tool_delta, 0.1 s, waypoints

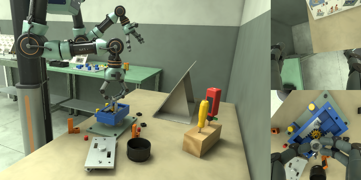R -82 289 824, -1 100 0, 89 1 46, 15, tips 0 -18 129, 12 15 130, -12 14 130. L 7 78 1341, 47 88 5, -53 33 -78, 126, tips 0 75 145, 12 -74 147, -12 -74 147. Base. Camera 418, 1 28 96, 100 -5 0

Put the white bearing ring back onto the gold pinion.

R501502509494500500485t500503499i500498499m500498499 L500499501 B500500500
